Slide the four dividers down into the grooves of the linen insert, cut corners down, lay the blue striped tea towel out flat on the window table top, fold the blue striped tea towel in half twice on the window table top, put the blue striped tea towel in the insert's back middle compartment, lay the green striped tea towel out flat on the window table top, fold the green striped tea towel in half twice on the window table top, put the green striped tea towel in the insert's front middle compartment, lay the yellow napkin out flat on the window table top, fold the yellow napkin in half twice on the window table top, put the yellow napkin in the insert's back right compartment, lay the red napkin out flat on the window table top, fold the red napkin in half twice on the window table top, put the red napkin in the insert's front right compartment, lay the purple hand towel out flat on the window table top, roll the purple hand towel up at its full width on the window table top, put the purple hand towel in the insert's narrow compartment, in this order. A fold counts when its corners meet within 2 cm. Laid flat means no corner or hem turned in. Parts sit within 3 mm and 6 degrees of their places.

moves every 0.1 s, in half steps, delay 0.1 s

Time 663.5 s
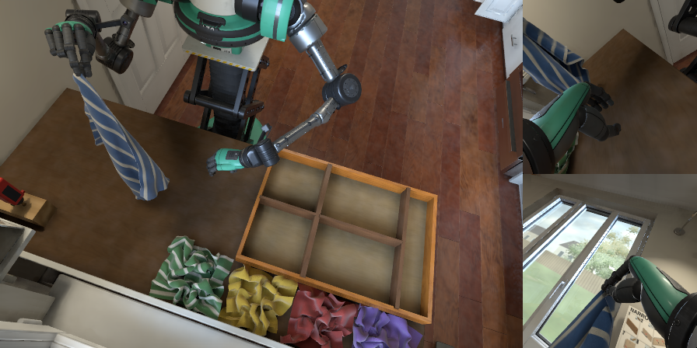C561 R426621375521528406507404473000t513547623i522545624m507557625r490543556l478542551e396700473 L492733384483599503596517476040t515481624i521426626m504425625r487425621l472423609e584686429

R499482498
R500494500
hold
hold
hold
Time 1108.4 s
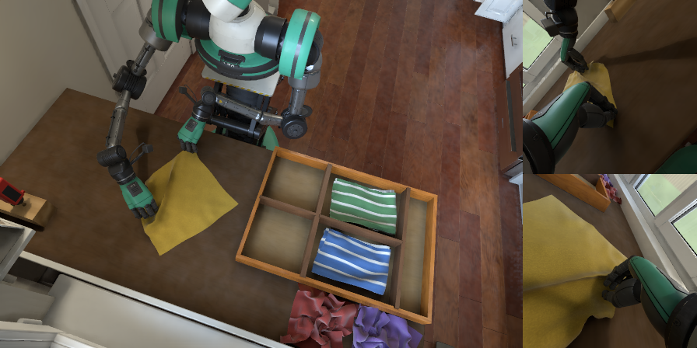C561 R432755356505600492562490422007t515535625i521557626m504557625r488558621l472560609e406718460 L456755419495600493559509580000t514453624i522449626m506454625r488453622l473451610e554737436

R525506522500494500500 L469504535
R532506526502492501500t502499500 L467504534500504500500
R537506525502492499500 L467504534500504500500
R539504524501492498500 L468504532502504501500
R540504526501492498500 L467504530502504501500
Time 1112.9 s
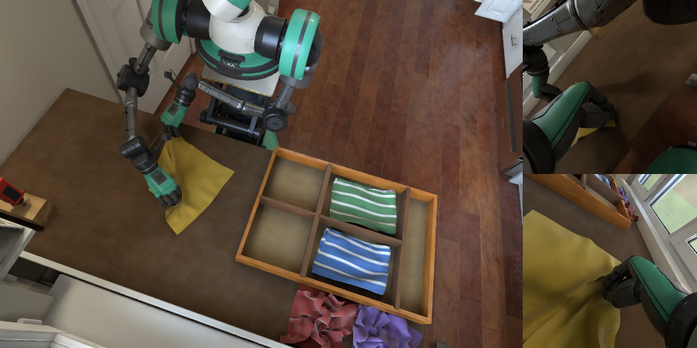C561 R449755367507600493571490430006t515536624i521557626m504557625r488558621l472560609e407722465 L439755435494600493564509576000t514453624i522449626m506454625r488453622l473451610e538737443

hold
Rt500499500
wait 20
Rt501499500
hold
hold
hold
hold
hold
hold
hold
hold
R500490500 L500490500e494496484
R498476499t500499500 L500476500t504477489i498516493m499506497r500499500l499498500e487490465
R493460502500504500500 L504460493t502493496i499505497m499498499r500494500l499494500e486486454
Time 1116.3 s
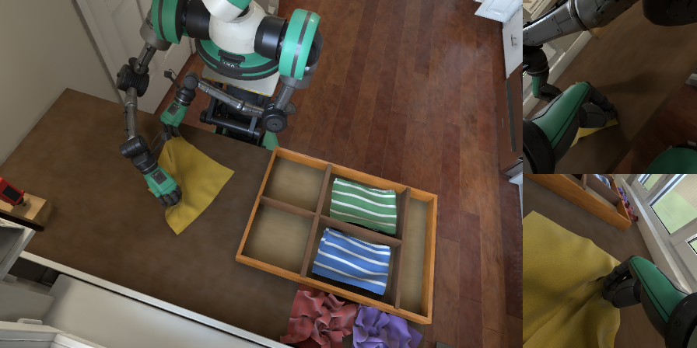C561 R449753367507600493571490430006t516536624i521557626m504557625r488558621l472560609e406721465 L439753435494600493564509576000t514453624i521449626m506454625r488453622l473451610e537736440

R488454507500508500500t499500500 L513454483t501508500i500494500m499490500r500490500l499492500e490486454
R478464512500514500500 L528464460501498498500t501511501i501494500m499490501r500490500l500489500e510492457
R471476515500520500500t500501500 L538478440501496498500m499492501l501495499e531496465
R465486519502524501500 L541488430i500498500m499496501l501497500e542498470
R463488521500524500500 L541490430500496500500m500498500l500499500e541498472
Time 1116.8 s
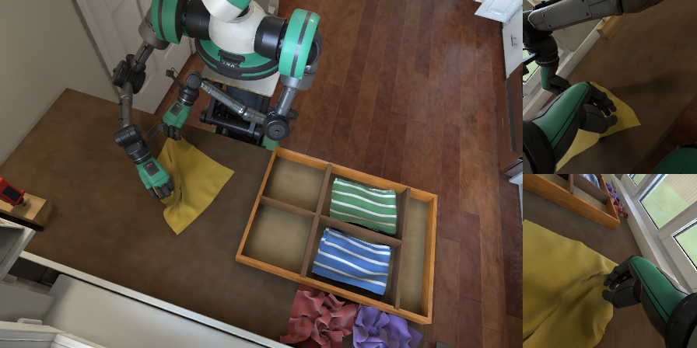C561 R444745370506600492562490422006t515536624i521557626m504557625r488558621l472560609e403720468 L445745426495600493563509577006t515463624i521442626m504443625r488441622l473440609e539734431

R462490523500526500500 L540490432500496500500e541498474
R463490521500526500500 L538488434500496500500e538494475
R464488519502526501500 L540488432500496500500
R464490519502524501500 L542490433500496500500
R463490521502524501500 L541492430500496500500
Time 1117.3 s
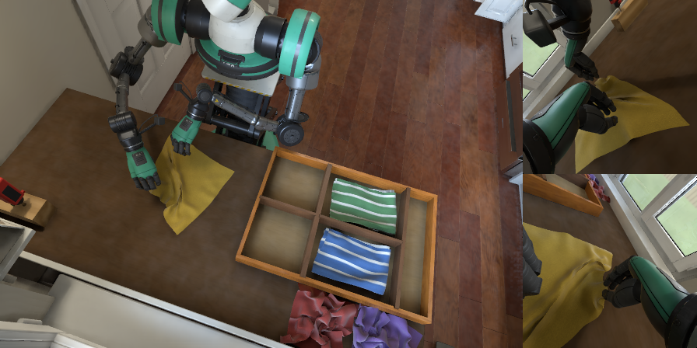C561 R434743375504600491543491410006t515536624i521557626m504557625r488558621l472560609e400719477 L455743408495600493561508579007t515464624i521442626m504442625r488441622l472439609e549733425

R461488520500526500500 L539492428498496499500e534496491
R461486520500526500500 L541490428498496499500
R463488521500526500500 L542488433500496500500
R463490521501526502500 L542488433500496500500
R463490521501524502500 L542490433500496500500
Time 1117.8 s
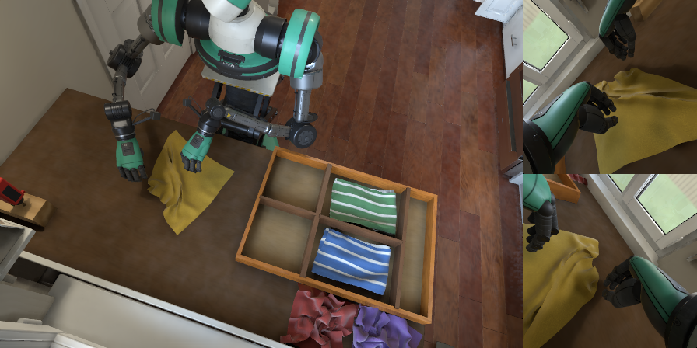C561 R424740380502600491521490403006t515536624i521557626m504557625r488558621l472560609e397718485 L466740390495600493558509581007t515464624i521442626m504442625r488441622l472439609e559731421

R468492518500522500500 L536492439498496499500
R473494515500518500500 L528494452498496499500
R480494511502512501500 L520496466
R486496506502508501500 L515496475
R493498504
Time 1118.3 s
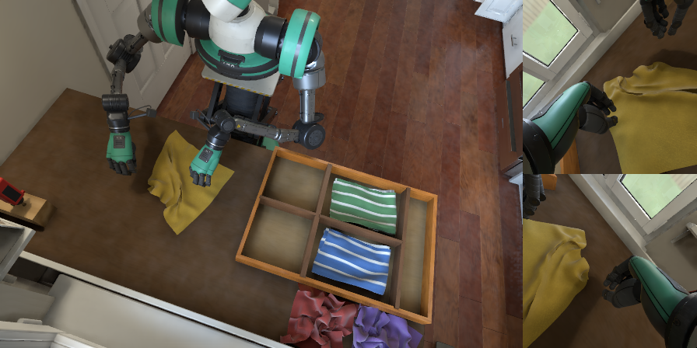C561 R417738384500600491505491401006t515536624i521557626m504557625r488558621l472560609e396717491 L473738377495600492556509582007t515464624i521442626m504442625r488441622l472439609e565728418

R498498501500502500500
R500498500 L500500500
hold
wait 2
B497499500
B486495500
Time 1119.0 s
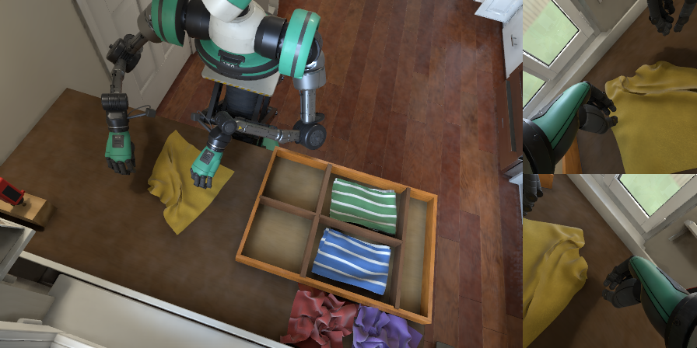C561 R416738384500600491503491400006t515536624i521557626m504557625r488558621l472560609e396717491 L474738376495600492556509583007t515464624i521442626m504442625r488441622l472439609e566728417

B472491499
B459486499
B449483499
B443482499
B443482498
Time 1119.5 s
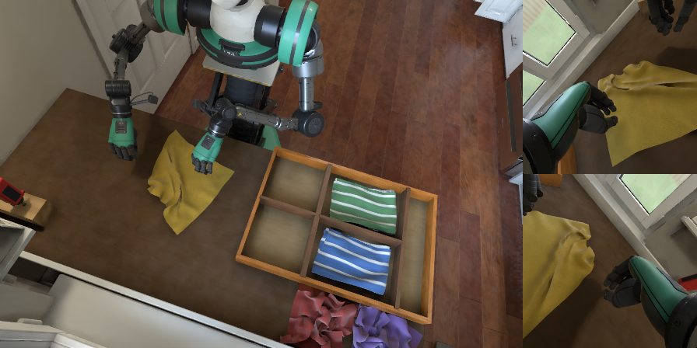C561 R416738401500600491503491400006t515536624i521557626m504557625r488558621l472560609e395717508 L474738393495600492556509582007t515464624i521442626m504442625r488441622l472439609e566728434

B448483498
B456485499
B467490500
B482494500
hold
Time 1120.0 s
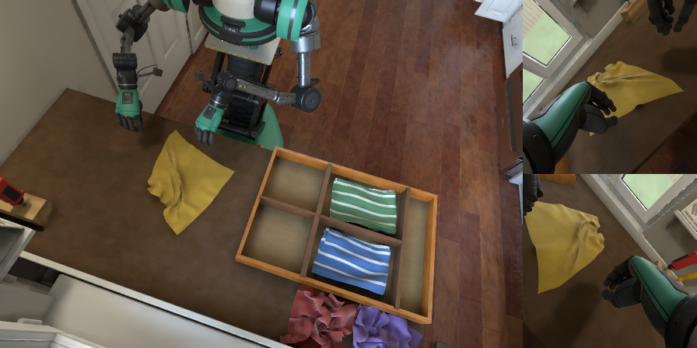C561 R416737428500600491503491400006t515536624i521557626m504557625r488558621l472560609e396717534 L473738420495600492556509582007t515464624i521442626m504442625r488441622l472439609e566728459

hold
hold
hold
L501496504500500500500
hold
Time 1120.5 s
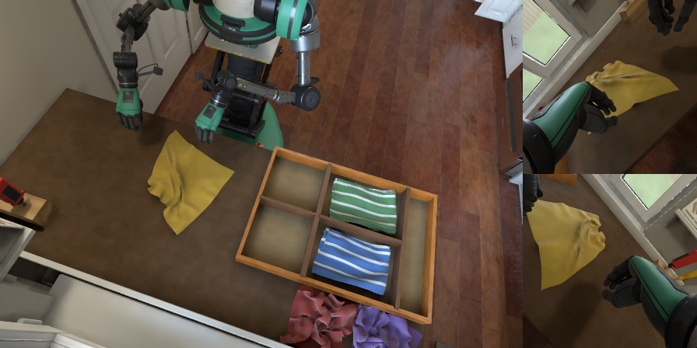C561 R416738429500600491503491400006t515536624i521557626m504557625r488558621l472560609e396717536 L473738420495600492556509582007t515464624i521442626m504442625r488441622l472439609e566728461

hold
hold
hold
hold
R506502500500506500500 L504502493
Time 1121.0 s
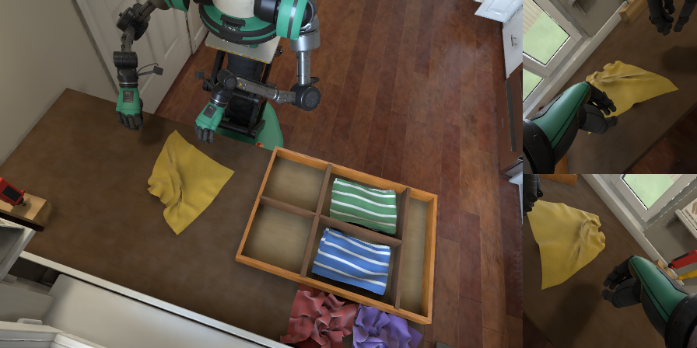C561 R416738429500600491503491400006t515536624i521557626m504557625r488558621l472560609e396717536 L473738420496600493556509582007t515464624i521442626m504442625r488441622l472439609e565728461

R515504498502512501500 L507504481
R524504496502518499500 L513506470502500499500
R528506496502522499500 L516506465
R533510495504528499500 L518506457503502497500
R537510496504530499500 L522508452505502497500
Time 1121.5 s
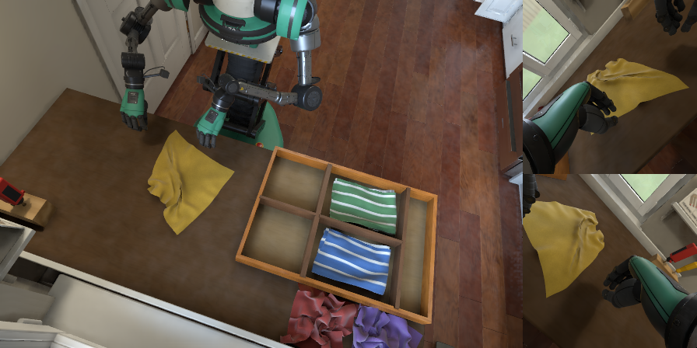C561 R420739428500600493491493401006t515536624i521557626m504557625r488558621l472560609e399720533 L476740415496600494556507582007t515464624i521442626m504442625r488441622l472439609e567727460

R539510494504532499500 L524508446
R539512494504532499500 L525510449502500499500
R539512494504534499500 L524510451502502499500
R540512497504534499500 L522510450503502497500
R541512495504532499500 L522510450505500497500
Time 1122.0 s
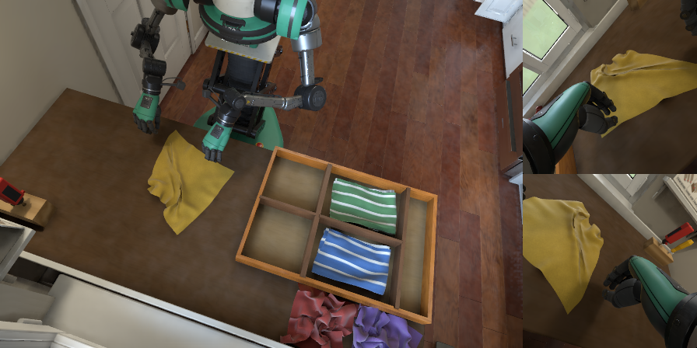C561 R429742427499600497463497407006t515536624i521557626m504557625r488558621l472560609e408727525 L481742402498600497558503582007t515464624i521442626m504442625r488441622l472439609e570724456

R541518495504530499500 L522510450
R539528494504526499500 L520522458502500499500
R535536495504520499500 L518536466
R526540497502512501500 L512542479
R517538499500504500500 L508540488
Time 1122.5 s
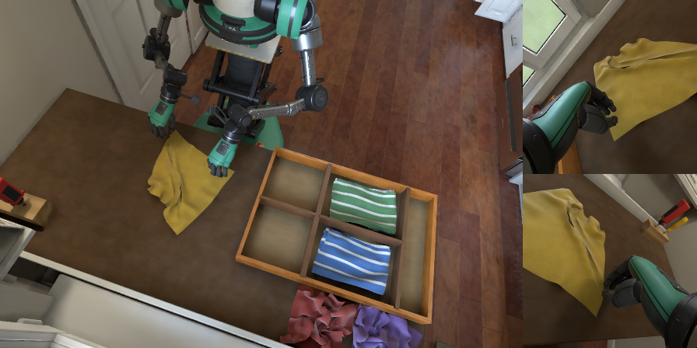C561 R439748426500600500441500419006t515536624i521557626m504557625r488558621l472560609e419731518 L487747391500600500558500581007t515464624i521442626m504442625r488441622l472439609e570722454

R510530501 L504530493
R506520502 L504520495
R502512501
R500504500
L500500500
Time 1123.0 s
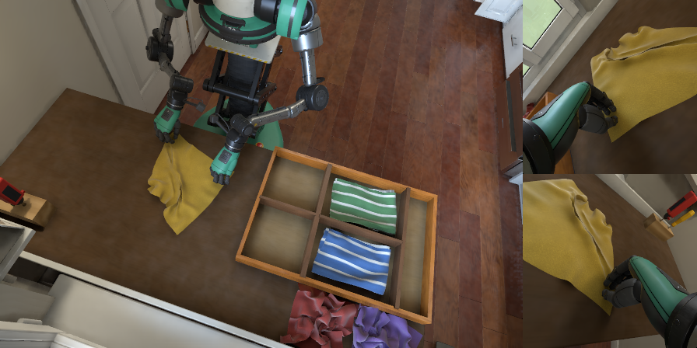C561 R442755426500600501439500420006t515536624i521557626m504557625r488558621l472560609e422733519 L488754388500600500558500581007t515464624i521442626m504442625r488441622l472439609e571723455

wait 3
R500500500
R500502500 L500502500
R500504500
L499504502
R500504500 Li500499500
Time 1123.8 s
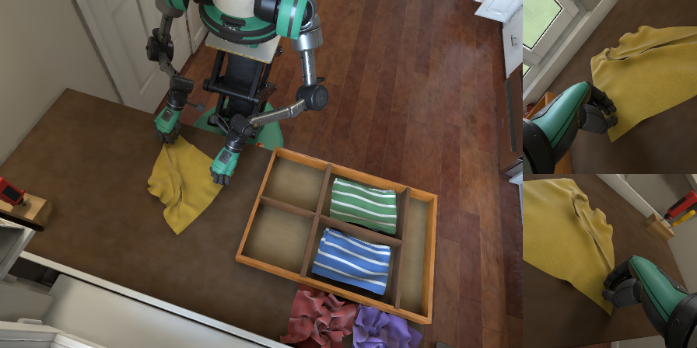C561 R442755426500600500439500420005t515536624i521557626m504557625r488558621l472560609e422733519 L488755388500600500558500581007t515464624i521442626m504442625r488441622l472439609e571723455

Ri500501500
R501504502 L501504502
R500504506500498500500 L504504507
R501504511500496500500 L508504517502498499500t501501500i500499500
R502504513502494501500 L512504524502494499500
R504504516502492501500i501500500 L513504529500492500500
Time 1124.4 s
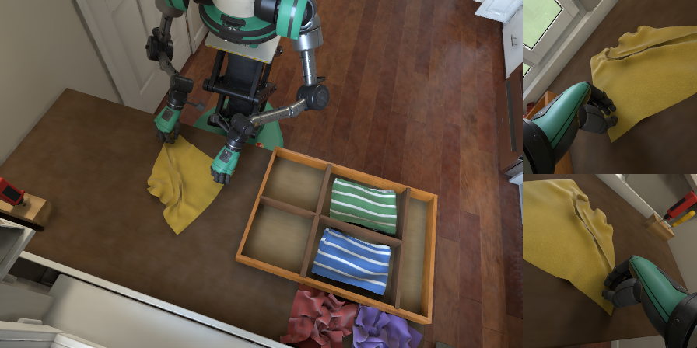C561 R442755426500600500440500420005t515537624i521557625m504557625r488558621l472560609e421733521 L489755390500600500558500582007t515464624i521441626m504442625r488441622l472439609e572723456

R503504519502492501500 L514504531500492500500
R503504519500492500500t500499500 L515502535501492498500
R503502519500490500500 L517502536502492499500
R505502520502490499500 L517504536502494499500i500501499
R504502522502490499500t500499501 L517504536501492498500
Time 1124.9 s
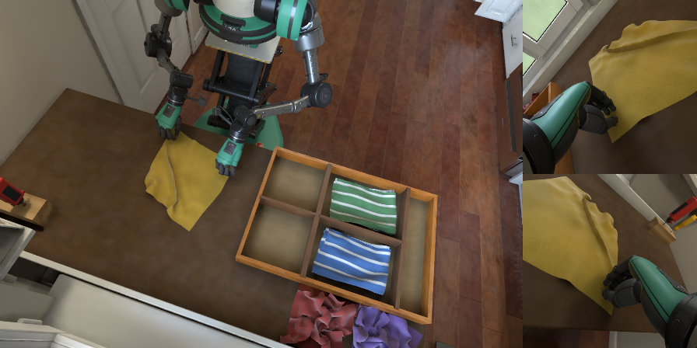C561 R443755431499600500446499416006t515537624i522557625m504557625r488558621l472560609e419732525 L492755398500600500552500586008t515464624i521441625m504442625r488441622l472439609e577725462

R505504520500490500500i499500500 L514502537501492498500
R505504520500490500500 L514502537502492499500
R505504520502492501500 L514502537502492501500t499502501i500500501
R505504520502492501500 L514502537500492500500t500498500i500499501r500505500l500504500
R505504520500490500500 L514504537500492500500t500493498i500502499m500502499l500505500
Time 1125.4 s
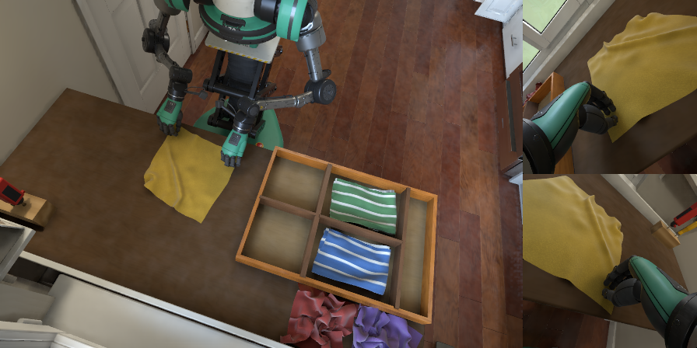C561 R444755436499600500454500411004t515538624i521558625m504557625r488558621l472560609e416731530 L496755407500600500546499589007t515464624i521442625m504442625r488441622l472439609e581726467

R505502520501490498500t499497500 L512504537501492498500t500494498i500502499r500505500
R505504520501490498500 L512502537501492498500t500498500i500501500m500502500l500502500
R505504518502490501500t499497500 L514502537502492499500t500506502i500498501m500498501r500495500l500495500
R505502518502492501500 L514502537502492501500i500498501
R505502518500492500500 L514504537500492500500
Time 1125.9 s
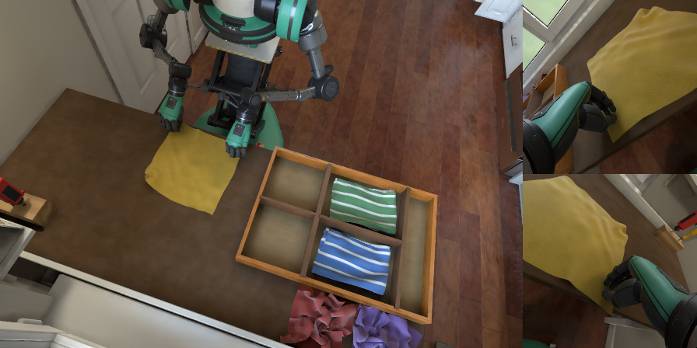C561 R445755441499600500462500408007t515536624i521558625m504557625r488558621l472560609e413730535 L500755417500600500539500592004t515462624i521442625m504443625r488444622l472441609e586727475

R505504518500492500500 L511504534501492498500
R504504516500492500500 L510504530502492499500t500503500
R503502511502494499500 L508504523
R502502509502496499500i501499500 L508504517501496498500
L503504511501498498500t499502500
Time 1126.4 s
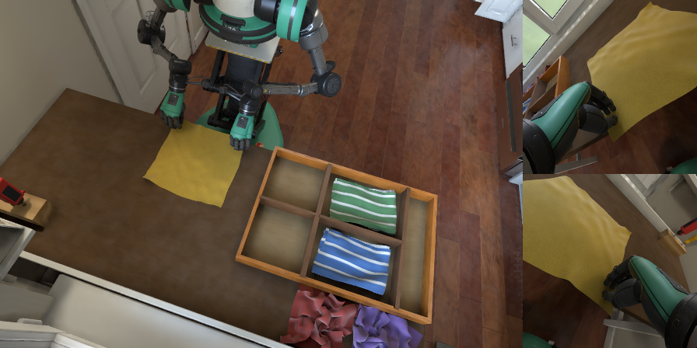C561 R446755444500600500468500405007t515535624i521558625m504557625r488558621l472560609e411728539 L503755424500600500533500594008t515465624i521441625m504442625r488441622l472439609e588728479

R501504504500498500500t500501500 L502504507t499500500
Lt500499500
hold
hold
R500490500i499500499 L500490500i500501500
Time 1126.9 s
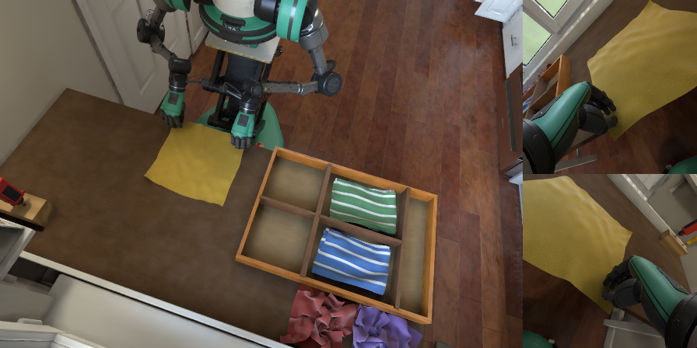C561 R446755445500600500469500405006t515536624i522557625m504557625r488558621l472560609e410728539 L503755425500600500532500595008t515465624i521441625m504441625r488441622l472439609e588728479

R499476498 L499476498
R493466481i499501500 L493468481
R488470461i500501501 L486472461
R482480439 L480480438
R480488426 L480490424
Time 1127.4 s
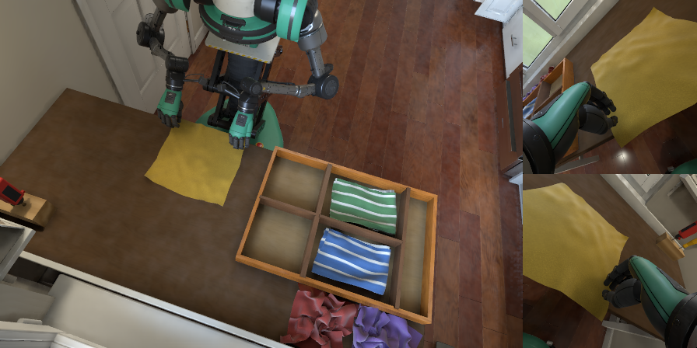C561 R444749438500600500469500405006t515536624i521558625m504557625r488558621l472560609e411729531 L501749418501600501532499595008t515465624i521442625m504441625r488441622l472439609e583728473

R476494423 L477494421
R476496423 L476496423
R478496423 L476496425
R480496424 L474496424
R479498421 L474494422
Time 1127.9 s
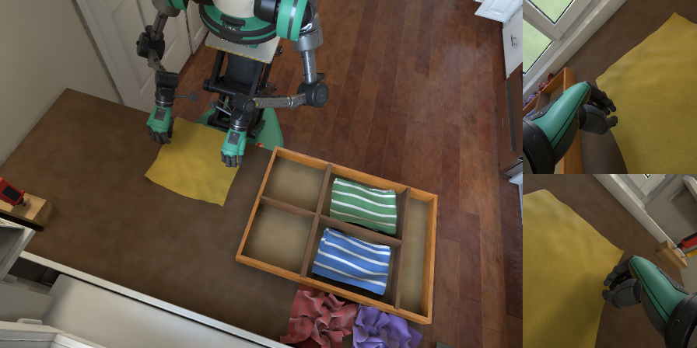C561 R439748420500600501469501405006t515536624i521558626m504557625r488558621l472560609e413728518 L495748400501600501532499595008t515465624i521442625m504441625r488441622l472439609e574728464

R477498421 L475494420
R476498423 L476494423e463480456
R476498425 L476496425e462478458
R475502426 L476502425e461476462
R478506431 L475508428
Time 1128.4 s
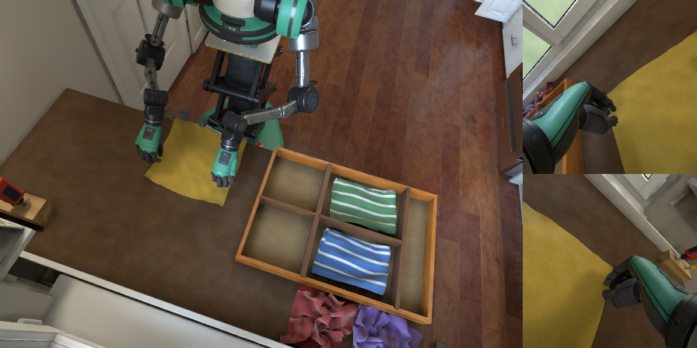C561 R433748399500600501469501405006t515536624i521558626m504557625r488558621l472560609e416724502 L488747379501600501532498595008t515465624i521442625m504441625r488441622l472439609e562723453

R483522449 L482524445
R488536470 L491536466
R492538483 L497538482
R494528490 L499526489
L499516496
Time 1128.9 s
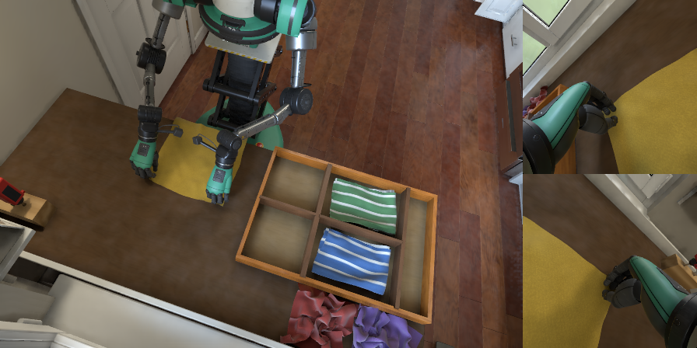C561 R429755389500600501469501405006t515536624i521558626m504557625r488558621l472560609e419721494 L485754368501600501532499595008t515465624i521442625m504441625r488441622l472439609e555720448

hold
Li500499500
hold
R500504500
hold
Li500498500
Li500498501
R500504500502500501500t501500500 L500504500
hold
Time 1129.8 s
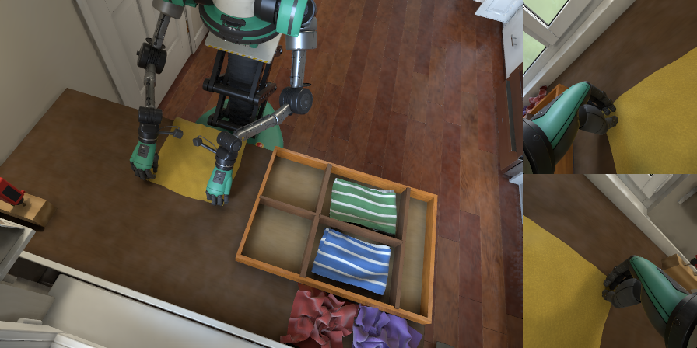C561 R429755389500600500469500405006t515536624i521557625m504557625r488558621l472560609e420721494 L485755368501600500532499595007t515465624i521442625m504442625r488441622l472439609e555720448

Ri501501500 L501504498i501498501
R497504495i501502500 L499504496
R495504488 L499504489
R493504481i500502501 L494504484
R490504476t500501500 L493504479i500496501
R491504473 L494504477i500496501
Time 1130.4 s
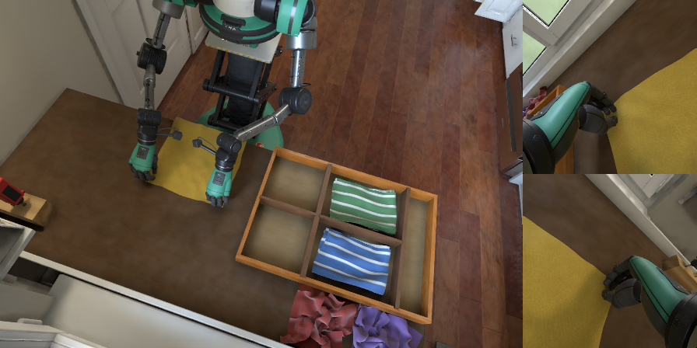C561 R428756386500600501469501405006t515536624i521557625m504557625r488558621l472560609e420720492 L484755366500600500532499595007t515465624i521444625m504442625r488441622l472439609e553719447

R491504473 L494504476i500495501
R491504473 L494504476
R491504474t499501500i500503501 L494504477i500495501
R493504479 L495504482
R494504486 L496504486
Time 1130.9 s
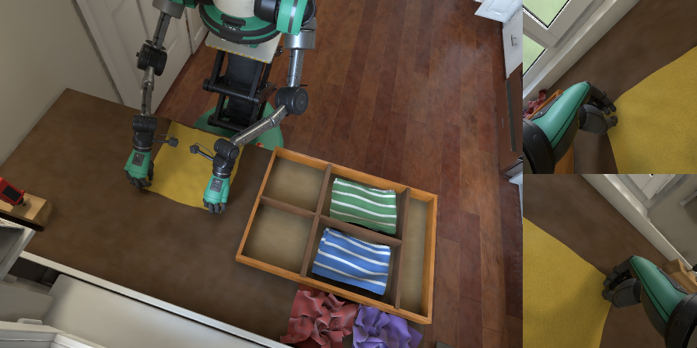C561 R426755380500600501469501405005t515536624i521556625m504557625r488558621l472560609e422717487 L483755361500600501532499595007t515465624i521442625m504442625r488441622l472439609e550716444

R496504491 Li500496501
Ri500503501
hold
Rt501500500i500504501
R500502500
R500496500 L500496500
R500486500e488492499 L500486500
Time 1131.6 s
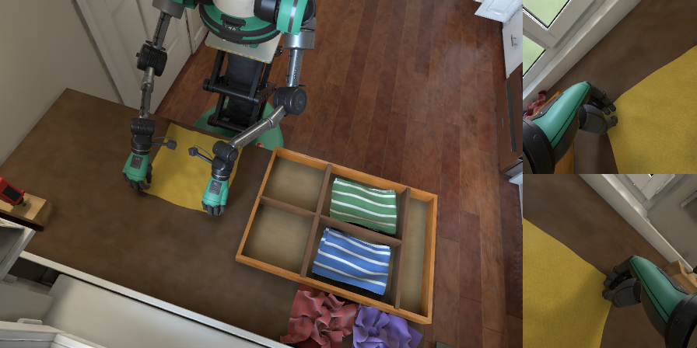C561 R425755378500600501469500405006t515537624i521558625m504557625r488558621l472560609e422716485 L482755359500600500532500595008t515465624i521441625m504442625r488441622l472439609e548715444

R502472501 L502472501i500498501
R500460506i500498500 L505462505499500502500i500502500
R505460520496500501500i500497499 L512460518498500501500i500503499
R505466535493500502500 L518464530495498503500i500503499
R504472543493500502500 L520470539493498502500
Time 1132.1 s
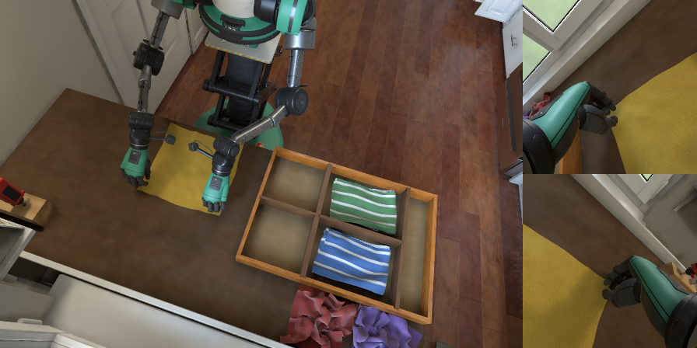C561 R425749380499600500469499405006t515537624i521558626m504557625r488558621l472560609e419715486 L483748360500600500532500595009t515465624i521440626m504442625r488441622l472439609e551715443

R505476547493500502500 L523474542491500502500
R505476547493500502500 L525474543493500502500
R505476547493500502500 L527474543493500502500
R503476547493500502500 L525474543493500502500
R503480549493500502500 L523476542493500502500
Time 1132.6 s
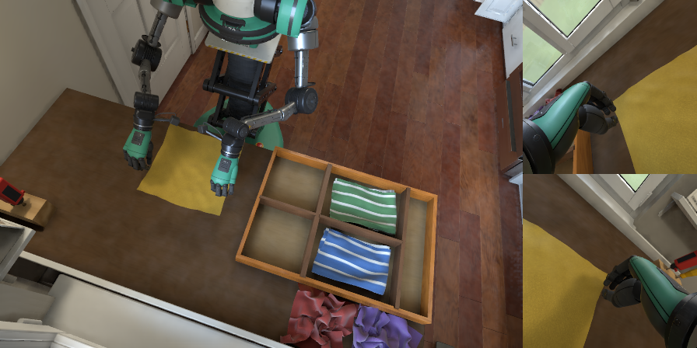C561 R427742391497600492468492405005t515537624i521557625m504557625r488558621l472560609e414720497 L489741371498600492531508595008t515465624i521442625m504442625r488441622l472439609e561721450

R503478549491500502500 L523476542493500502500
R505478549491500502500 L524478540493500502500
R504480543493500502500 L521482535493500502500
R505484535 L518484530496500501500
R502488523498500501500 L512488522498500501500
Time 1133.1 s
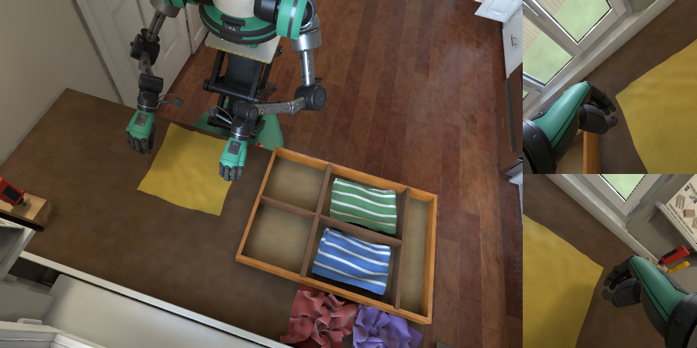C561 R428736403495599484469484406005t515537624i521557625m504557625r488558621l472560609e410724509 L495735381495599485531516594008t515465624i521442625m504442625r488441622l472439609e570724456

R499492516 L508492515498500501500
R500496508
R501498504500500500500 L501498502
hold
R500500500
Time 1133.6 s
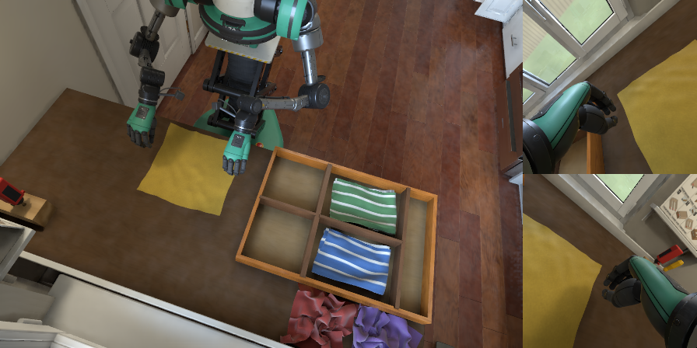C561 R428734407494598483469482407005t515537624i521557625m504557625r488558621l472560609e409724512 L497733384494598483531518593008t515465624i521442625m504442625r488441622l472439609e573724458

hold
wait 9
R506504514502500499500e493498509 L501506517502500499500e508498502
R513512529504500499500 L501514534505500497500
R520520545509500498500 L501520554509500496500
R526524555511500497500 L500524566511500497500
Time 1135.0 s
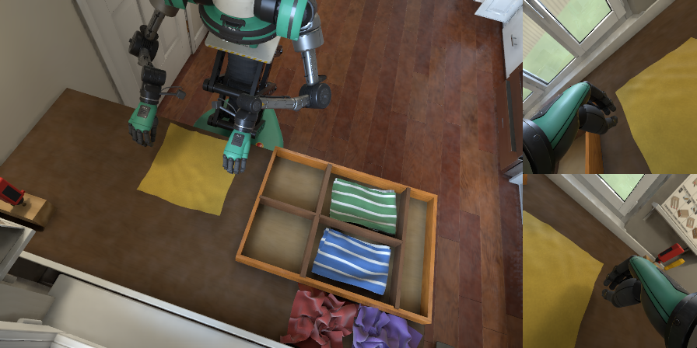C561 R429736410495599484469484406005t515537624i521557625m504557625r488558621l472560609e408724514 L497734387495599485531516594008t515465624i521442625m504442625r488441622l472439609e575724459

R529526560514500496500 L500528573511500497500
R529526560514500496500 L498528572512500495500
R529528558514500496500 L498530572514500496500
R528532556511500497500 L497532570512502495500
R524544546509500496500 L500546558509502496500
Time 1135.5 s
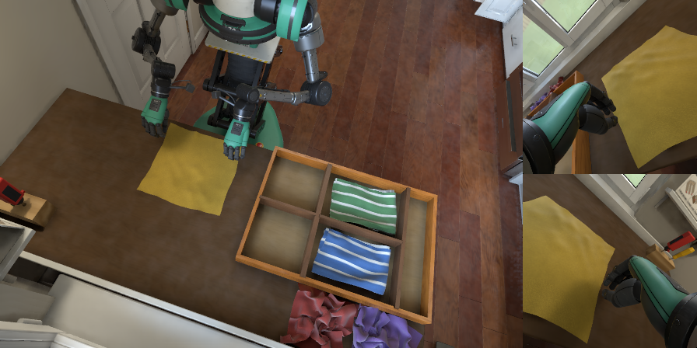C561 R436742425498600495468494405005t515537624i521557625m504557625r488558621l472560609e409727522 L497742406498600495531505595008t515465624i521442625m504442625r488441622l472439609e577728467

R519556536507500498500 L501556542507500498500
R512552524 L501554525
R506538514502500501500 L502540513
R504520507 L502522507
R501508502
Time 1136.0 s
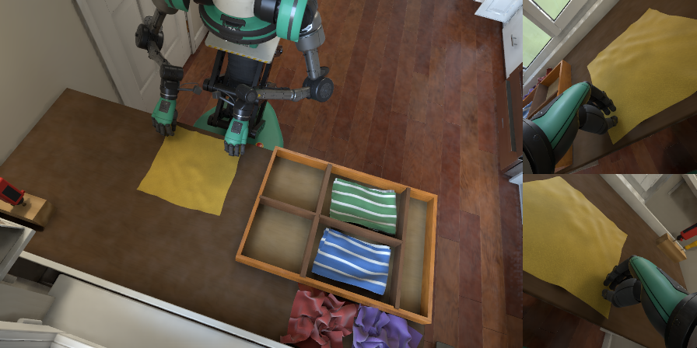C561 R441754434499600500468500405005t515537624i521557625m504557625r488558621l472560609e410728531 L498754416500600500532500595008t515465624i521442625m504442625r488441622l472439609e580730474

hold
hold
R500500500
R500502500 L500500500
R500504500 L500502500
L500504500
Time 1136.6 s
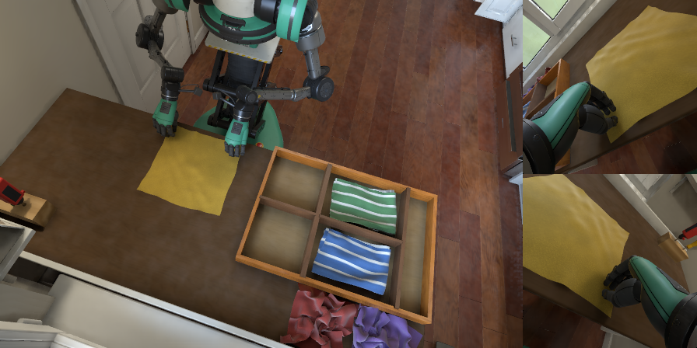C561 R441755434499600500468500405005t515537624i521557625m504557625r488558621l472560609e411728531 L498755416500600500532500595008t515465624i521442625m504442625r488441622l472439609e580730475

R500504500 L500504500
L500506500
R501504502t500499500 L501506502
R504504507 L505504505
R507504512 L507504510
R511502520 L512504518
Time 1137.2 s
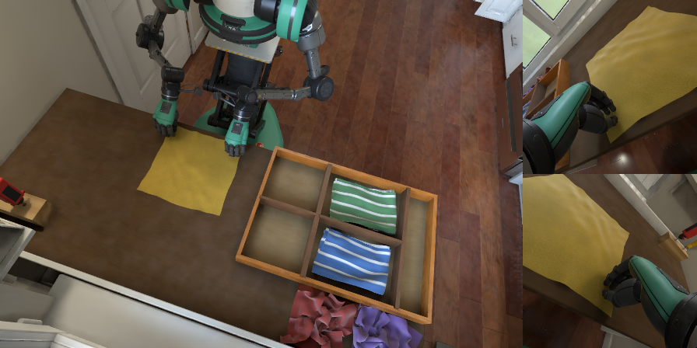C561 R441756435499600500468500405005t515537624i521557625m504557625r488558621l472560609e411728532 L498755417500600500532500595007t515464624i521442625m504442625r488441622l472439609e581730475

R514502523 L513504520
R514504523 L513502520t500501501
R512504522 L513502520
R512502524t499498501 L513504520i500500501
R510504522t499497501 L512504518t500502500
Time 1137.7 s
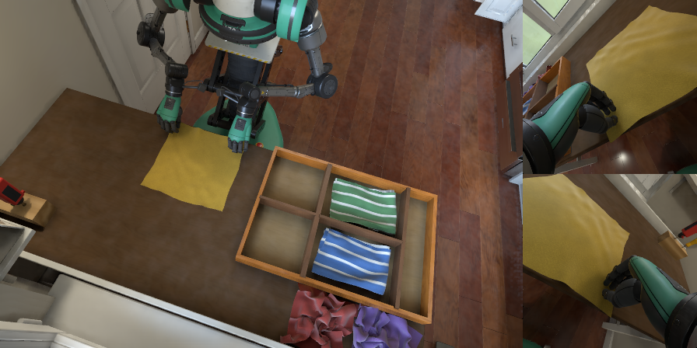C561 R444756439499600500468499405005t515537624i521557625m504557625r488558621l472560609e411729535 L501755421500600500532500595007t515463624i521442625m504442625r488441622l472439609e585729478

R510504515i500500501 L508504515t500503500
R507504510t500497501 L506504510t500501500i500501499
hold
hold
Rt501498500i500500499
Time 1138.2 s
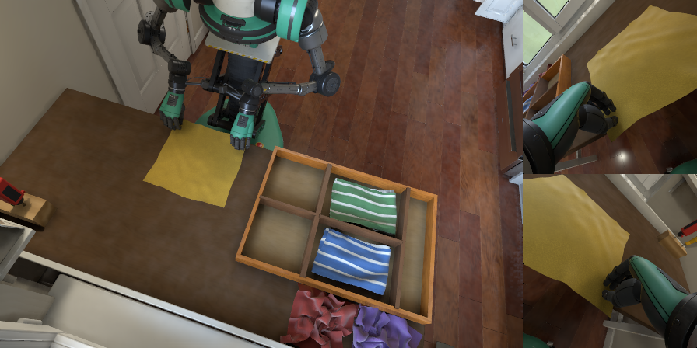C561 R446755443499600499468499405006t514536625i521557626m504557625r488558621l472560609e411729538 L503755424500600500532500595007t515464624i521442625m504441625r488441622l472439609e587728480

hold
R499498502500500500500 L502496501
R499488502494498500500 L502486501495500503500
R501476502489498503500 L499474502489500503500
R501472504488500505500t500501500 L499470502486500504500
R501478504491500504500 L499476502491502504500
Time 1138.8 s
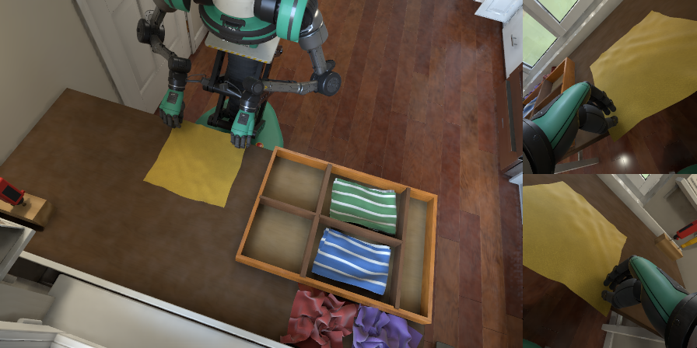C561 R446752443498600495469494405008t515534625i521557625m504557625r488558621l472560609e410728539 L503751424499600495532505595008t515465625i521442625m504441625r488441622l472439609e588728481

R500488500t500502500
hold
L500500500
hold
R499500502498500499500t500494500i500506500m500506500r500505500l500506500 L502498501498500501500t500505500i500494500m500495500r500495500l500495500
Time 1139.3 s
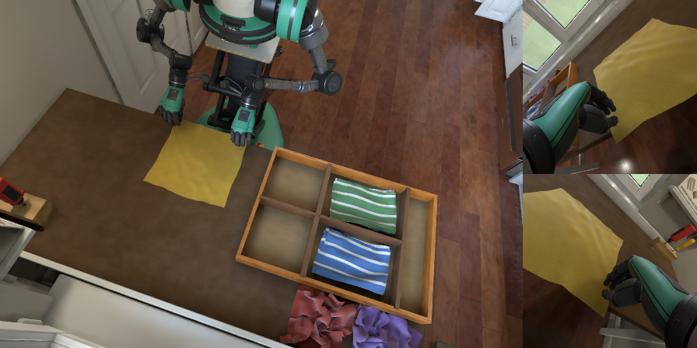C561 R446750443497600492469491405006t515536625i521557625m504557625r488558621l472560609e410728540 L503749424497600492532508594008t515465625i521442625m504441625r488441622l472439609e589728481

R499498502491498502500t500489500i500511500m500512500r500509500l501508500 L502498501493502504500t500511500i500488500m500489500r500489500l500489500
R499496502485496502500t500484500i500516501m500512500r500511500l500514500 L504498501486504506500t500515500i500484500m500487500l499486500
R499496504480494505500t500483499i500517500m500514500r500513500l500514500 L503496503479506509500t500517500i500483500m500486500r500488500l500485500
R496494505474492505500t500483500i500516500m500515500r500517500l500518500 L505494504476506512500t500516499i500485500m500485500r500485500l501485500
R498494506469490506500m500513500 L505494504471508513500m500488500
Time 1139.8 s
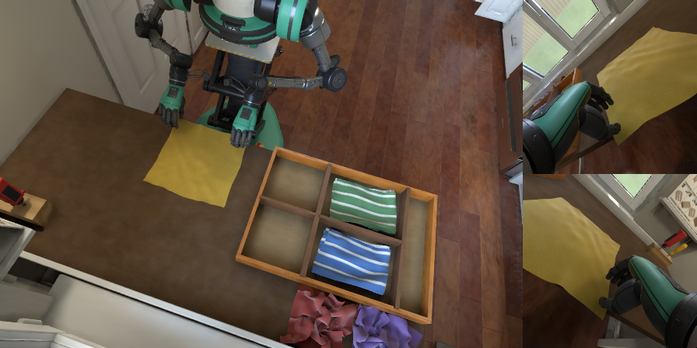C561 R445749443495597477473477406048t515515624i521579625m504577625r488577622l473580610e407724547 L503748424491597479535523591049t515485625i521420625m504422625r488423622l472418610e596724486

R498494506467490505500r500508500 L505494504469510514500t500505500r500492500
R498492506467490505500 L505494505469510514500m500498500
R498492506465490507500e489470547 L505496504468510516500e538470534
R496494505465492507500 L505496504468510516500e532472534
R496496505465492507500 L505496504469510514500
